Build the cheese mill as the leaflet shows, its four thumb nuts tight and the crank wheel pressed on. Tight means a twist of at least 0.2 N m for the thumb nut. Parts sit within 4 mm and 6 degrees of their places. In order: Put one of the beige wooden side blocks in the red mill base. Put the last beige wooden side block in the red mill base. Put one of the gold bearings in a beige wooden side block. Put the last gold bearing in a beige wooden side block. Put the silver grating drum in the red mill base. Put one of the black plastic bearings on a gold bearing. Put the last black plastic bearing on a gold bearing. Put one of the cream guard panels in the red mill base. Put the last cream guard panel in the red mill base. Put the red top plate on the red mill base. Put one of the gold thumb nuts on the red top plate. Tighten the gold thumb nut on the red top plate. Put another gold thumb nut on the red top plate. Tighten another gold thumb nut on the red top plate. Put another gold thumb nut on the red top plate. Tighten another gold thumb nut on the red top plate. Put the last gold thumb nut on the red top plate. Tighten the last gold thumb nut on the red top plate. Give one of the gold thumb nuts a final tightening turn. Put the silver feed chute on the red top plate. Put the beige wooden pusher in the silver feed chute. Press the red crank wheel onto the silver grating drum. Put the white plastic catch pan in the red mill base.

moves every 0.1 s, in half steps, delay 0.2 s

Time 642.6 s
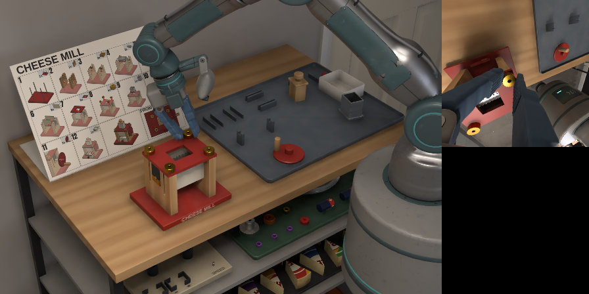C536 R488754611533594501594466505023e541640587

R504520498500510498500
R504520498500508498500
R504520498500508498500
R504520498500510498500
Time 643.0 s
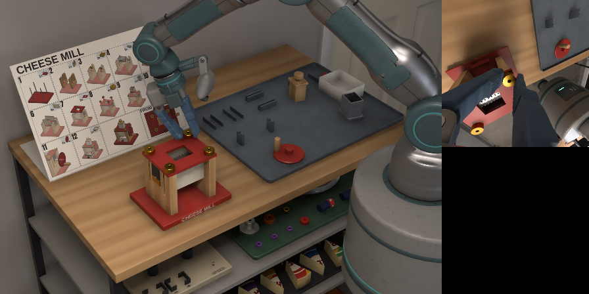C536 R488754611534594499594466500023e541640588

R504520497502510498500
R504520497502510498500
R504520497500508498500
R504520497500508498500
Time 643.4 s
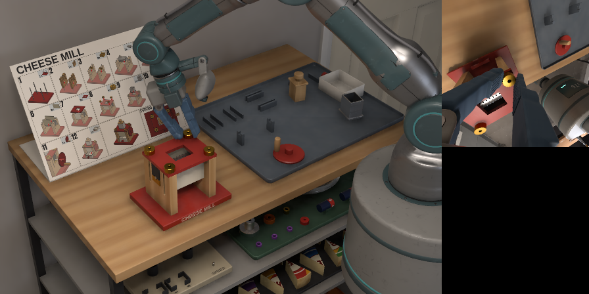C536 R488754611533594498594466495023e541640588

R504520497502510498500
R504520497502510498500
R504520497500510498500
R503518497500508498500
